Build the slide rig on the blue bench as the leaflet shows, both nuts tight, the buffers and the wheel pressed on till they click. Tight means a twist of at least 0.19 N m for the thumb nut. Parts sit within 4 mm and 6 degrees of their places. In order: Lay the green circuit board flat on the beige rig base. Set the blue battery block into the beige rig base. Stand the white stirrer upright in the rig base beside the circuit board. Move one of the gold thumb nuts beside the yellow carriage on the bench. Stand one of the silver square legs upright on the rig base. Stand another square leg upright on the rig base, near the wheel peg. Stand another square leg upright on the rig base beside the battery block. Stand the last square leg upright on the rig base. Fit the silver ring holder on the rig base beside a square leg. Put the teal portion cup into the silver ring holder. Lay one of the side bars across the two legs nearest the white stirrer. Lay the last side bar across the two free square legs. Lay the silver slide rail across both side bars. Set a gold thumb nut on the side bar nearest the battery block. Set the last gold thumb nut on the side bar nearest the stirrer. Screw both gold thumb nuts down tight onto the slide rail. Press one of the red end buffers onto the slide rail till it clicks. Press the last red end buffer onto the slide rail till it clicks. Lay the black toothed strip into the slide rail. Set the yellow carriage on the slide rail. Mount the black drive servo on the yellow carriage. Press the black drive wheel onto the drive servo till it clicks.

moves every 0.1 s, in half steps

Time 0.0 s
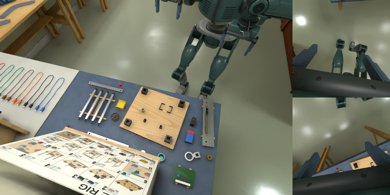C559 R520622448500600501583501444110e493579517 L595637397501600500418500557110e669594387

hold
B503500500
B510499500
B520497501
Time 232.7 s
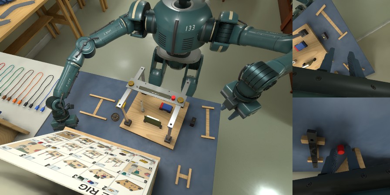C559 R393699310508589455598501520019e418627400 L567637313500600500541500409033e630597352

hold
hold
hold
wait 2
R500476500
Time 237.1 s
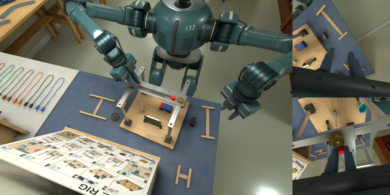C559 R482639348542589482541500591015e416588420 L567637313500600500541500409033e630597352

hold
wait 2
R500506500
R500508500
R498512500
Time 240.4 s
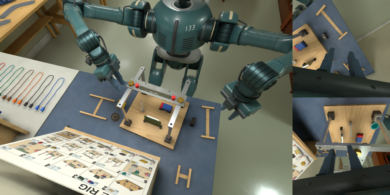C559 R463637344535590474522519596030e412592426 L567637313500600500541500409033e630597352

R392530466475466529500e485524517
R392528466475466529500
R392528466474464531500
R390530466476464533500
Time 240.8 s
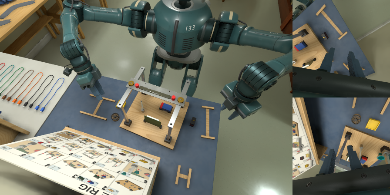C559 R440644336524591465491538592030e409598429 L567637313500600500541500409033e630597352

R392530466478466533500
R394528467478468533500
R392528466480466535500
R392528466480466537500e496516494
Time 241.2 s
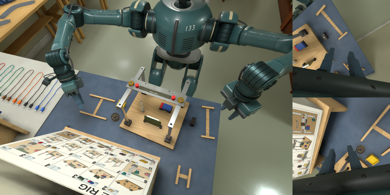C559 R418650329513589456459545580030e407604429 L567637313500600500541500409033e630597352

R394528467482466537500
R392528466484466539500
R394530467486468539500
R398536467488468539500
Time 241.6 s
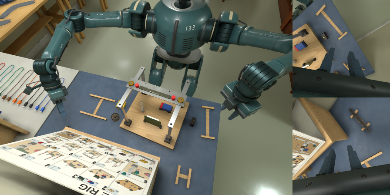C559 R395656322501585448431538561030e407608426 L567637313500600500541500409033e630597352

R405550469488468539500
R419566472490470542500
R441586481492470544500
R469596486492472542500
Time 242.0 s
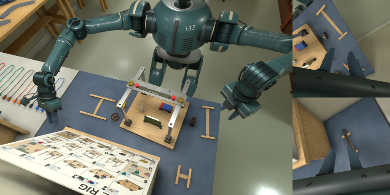C559 R380672317489580442410518541030e407616421 L567637313500600500541500409033e630597352

R486596491494474538500
R494588492494478532500e500528496
R497568488497484524500
R497542484497492512500
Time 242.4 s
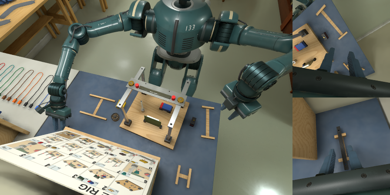C559 R379688315482575437404500527030e407622420 L567637313500600500541500409033e630597352

R499522488
R498508494500500502500
hold
hold
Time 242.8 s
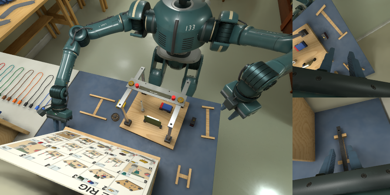C559 R379690314482575436404499526030e408624418 L567637313500600500541500409033e630597352

R498508494
R495518486
R493524480
R493526478
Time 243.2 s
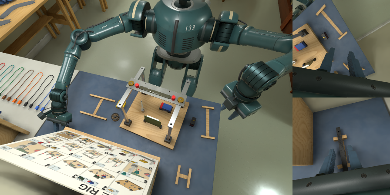C559 R378693311482575436404499526030e409627414 L567637313500600500541500409033e630597352

R495522482
R497518488
R498508492
hold
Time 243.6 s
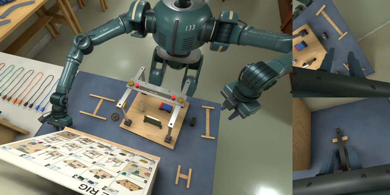C559 R377697308482575436404499526030e412630410 L567637313500600500541500409033e630597352

hold
R500500502500500498470
hold
R498500500500500500500
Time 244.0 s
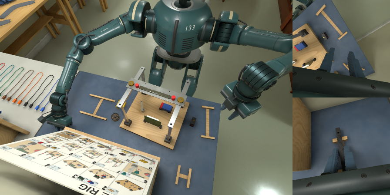C559 R377697308483575437404500526012e412630410 L567637313500600500541500409033e630597352

hold
hold
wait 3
R500474500500498500500
R502444500502496500500
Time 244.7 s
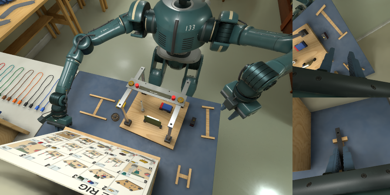C559 R377695308483575436403499526011e412630410 L567637313500600500541500409033e630597352

R502412500504490500500
R504394500506482500500
R504380500508476500500
R504374502510472501500
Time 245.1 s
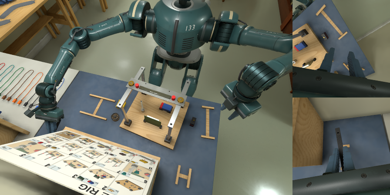C559 R377674308489578438401498515011e410621412 L567637313500600500541500409033e630597352

R504370502508472500500
R506374500508472500500
R508392500506476500500
R514408501504480500500
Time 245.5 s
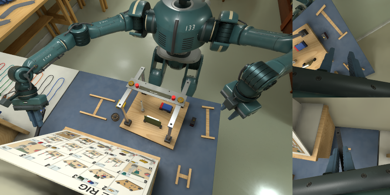C559 R378648308501581441400497495011e416612405 L567637313500600500541500409033e630597352

R516418503504482500500
R536424510504480500500
R557432515504478500500
R571444522504478498500
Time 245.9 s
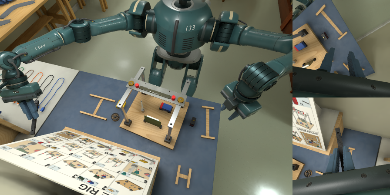C559 R386632310509583444402497481011e419604403 L567637313500600500541500409033e630597352

R589466525502478498500e469476560
R603484527502476498500
R615496532502474498500
R625498532502472496500
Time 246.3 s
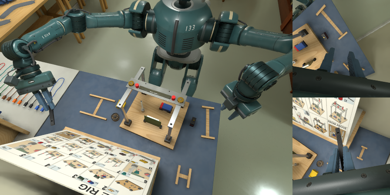C559 R406627316518583448407498464011e413601415 L567637313500600500541500409033e630597352

R630502535502472496500
R632502535502470496500
R632500535500470496500
R634500535500470496500
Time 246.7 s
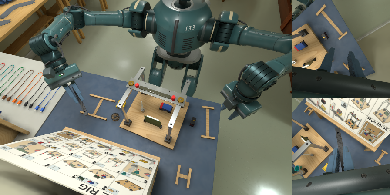C559 R433626324530583454416500446011e410602422 L567637313500600500541500409033e630597352

R632500535498470496500e500494508
R632500535498470494500e502492500
R632500535498472494500e504494492
R632500535496472494500e507496484
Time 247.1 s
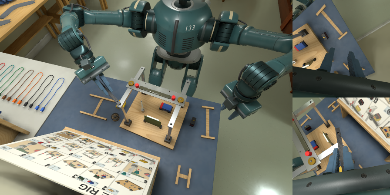C559 R460626332542582460429502429011e410600422 L567637313500600500541500409033e630597352

R630500535496470494500e511492481
R630498535496470494500
R632500537494472494500
R628504535494472494500
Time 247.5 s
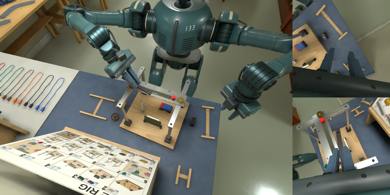C559 R488626340552579467445502416011e413598417 L567637313500600500541500409033e630597352

R607518529494476494500
R579534522494480494500
R545542514496486494500
R518542505498492496500
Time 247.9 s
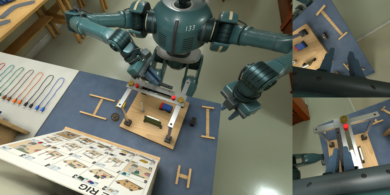C559 R505632346560575473458500409011e416600410 L567637313500600500541500409033e630597352

R502528500
R498514500
hold
hold
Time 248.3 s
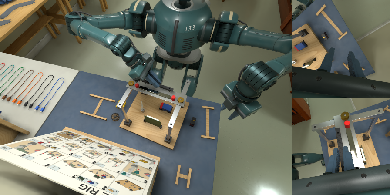C559 R505636346561575473460500409011e415602410 L567637313500600500541500409033e630597352

hold
R500502500
R500504500500500502500
R500506500e502492500
R502506502
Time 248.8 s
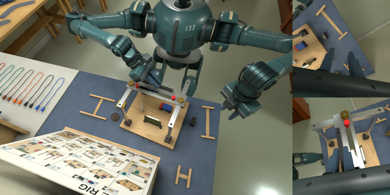C559 R505637346560575473460500409011e415602410 L567637313500600500541500409033e630597352

R502508502
R500510500
R498508500
R500508500
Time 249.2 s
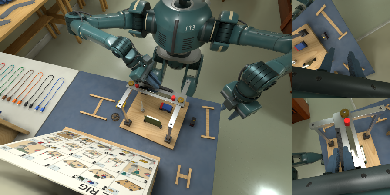C559 R505638346560575473460500409011e415602410 L567637313500600500541500409033e630597352

R500508500
R500510500
hold
hold
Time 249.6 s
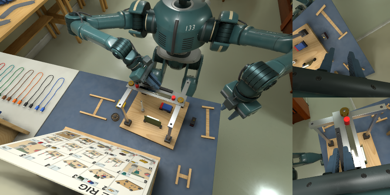C559 R505639346561575473460500409011e415603410 L567637313500600500541500409033e630597352

hold
R500502500500500502510
hold
hold
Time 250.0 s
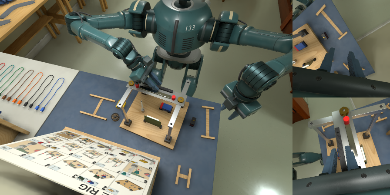C559 R505640346560575473460500409021e415603410 L567637313500600500541500409033e630597352

hold
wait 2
R486484507
R467466514502498502540
R437454519504498506540
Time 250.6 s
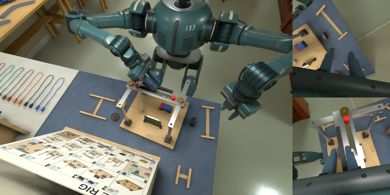C559 R502636348560576474460500408022e414602413 L567637313500600500541500409033e630597352

R411454519505498512540
R389466522505498514534
R381482524507498516500e479502555
R379514524507498518500e481510551
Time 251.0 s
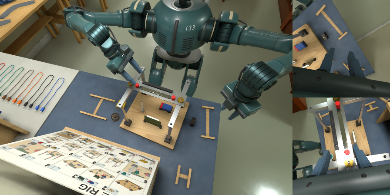C559 R481629351553582477461499408058e409602424 L567637313500600500541500409033e630597352

R391550520509496518500e482522543
R413588516509496518500e484530531
R435612513509496518500
R453624512507498518500
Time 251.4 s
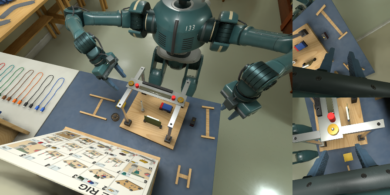C559 R462645355542589483464499407065e405608431 L567637313500600500541500409033e630597352

R461626510507498518500
R464624508509498518500
R466624506509496518500e499524490
R470614506507496516500
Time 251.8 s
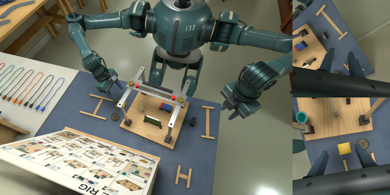C559 R454671357530595489466500406065e404615430 L567637313500600500541500409033e630597352

R476596507505498514500
R486574503
R496550500502500504500
R500526498
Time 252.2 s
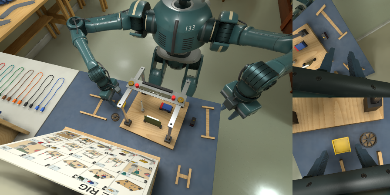C559 R451688358524597492467501406065e404619428 L567637313500600500541500409033e630597352

hold
hold
hold
hold
R502510500
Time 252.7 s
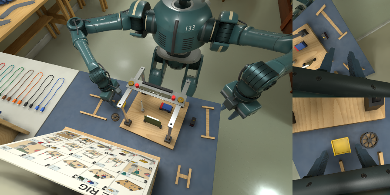C559 R451689357524597492467500406065e404620428 L567637313500600500541500409033e630597352

R504520500
R506530498500500498500
R508534496
R508530496
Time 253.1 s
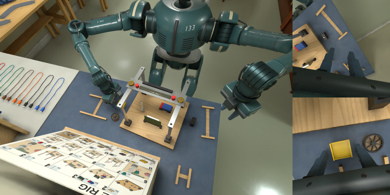C559 R452695357525597492467501406065e405622426 L567637313500600500541500409033e630597352

R506520498
R502510500
hold
hold
R500500500500500500460
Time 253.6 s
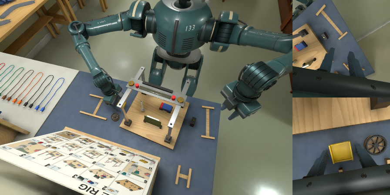C559 R453697357525597492467501406065e405623425 L567637313500600500541500409033e630597352

R500500500500500500460
R500500500500500500460
R500500500500500500460
R500500500500500500460
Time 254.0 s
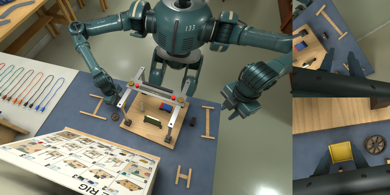C559 R453697357525597492467501406046e405623425 L567637313500600500541500409033e630597352

R500500500500500500490
R500500500500500500490
R500500500500500500490
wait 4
R500476500500502500500
R500450500500506502500e500476506
R500422498502518502500e499462510
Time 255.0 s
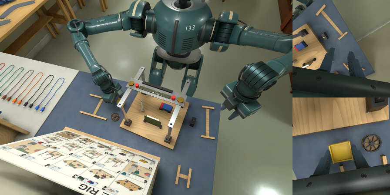C559 R453690357524597491464500407046e405621426 L567637313500600500541500409033e630597352

R498406500506530502500
R498392500506538504500
R498390498506542504500
R498386498504546504500
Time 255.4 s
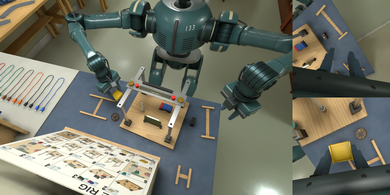C559 R452668356518598489439502421046e405612428 L567637313500600500541500409033e630597352

R498386498504546504500
R498386500504546504500e512448499
R498386498502546504500e516444497
R506388494500546502500e520444491
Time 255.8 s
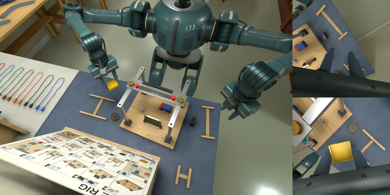C559 R452644356510598485416501446046e408602428 L567637313500600500541500409033e630597352

R518390491500546502500
R543404484500546502500
R567426475500546502500
R588454468498546502500
